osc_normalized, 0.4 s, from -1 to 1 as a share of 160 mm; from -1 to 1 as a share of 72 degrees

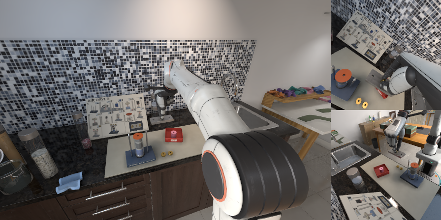R 676 6 247, 0 -1 -100, 100 8 0, 0, tips 21 52 177, 23 80 178, 9 63 89, -15 60 80, -31 59 73. Camera 31 135 618, 86 -20 -46, -23 -97 0

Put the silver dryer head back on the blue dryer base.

[-0.096, 0.334, 0.001, 0.001, 0.003, 0.009, 1.00, 0.000, 0.000, 0.000, 0.000, 0.000, 0.000, 0.000, 0.000, 0.000, 0.000, 0.000, 0.000, 0.000, 0.000, 0.000]
